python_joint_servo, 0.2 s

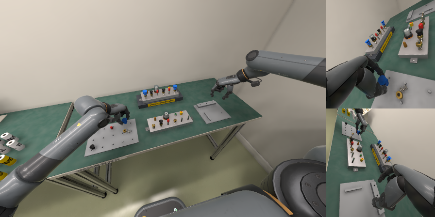R joints 84 102 -92 92 139 -55 -57, 542 -451 141, 2 3 -100, 66 75 4, 29, tips 17 15 123, 26 77 125, 6 44 75, -13 40 67. L joints 30 48 -36 120 46 -69 21, 559 102 61, 2 -3 -100, -80 60 -4, 11, tips 16 -26 123, 25 -63 125, 6 -44 71, -13 -40 63. Torso joints 609. Base. Head -14 45. Camera 129 -19 536, 69 -17 -71, -24 -97 0
right.servo_j([1.462, 1.782, -1.611, 1.607, 2.433, -0.953, -1.003])
right.gripper.move(0.029)
right.move_thumb(0.017, 0.015, 0.123)
right.move_index(0.026, 0.077, 0.125)
right.move_middle(0.006, 0.044, 0.075)
right.move_ring(-0.013, 0.040, 0.067)
left.servo_j([0.516, 0.834, -0.622, 2.090, 0.809, -1.198, 0.361])
left.gripper.move(0.011)
left.move_thumb(0.016, -0.026, 0.123)
left.move_index(0.025, -0.063, 0.125)
left.move_middle(0.006, -0.044, 0.071)
left.move_ring(-0.013, -0.040, 0.063)
torso.move(0.609)
base.move(0.000, 0.000, 0.000)
head.move(-0.239, 0.784)

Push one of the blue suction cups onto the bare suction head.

right.move_thumb(0.018, 0.015, 0.123)
left.servo_j([0.570, 0.771, -0.676, 2.145, 0.743, -1.282, 0.467])
left.gripper.move(0.000)
left.move_thumb(0.018, -0.035, 0.122)
left.move_index(0.024, -0.054, 0.123)
left.move_middle(0.006, -0.044, 0.068)
left.move_ring(-0.013, -0.040, 0.060)
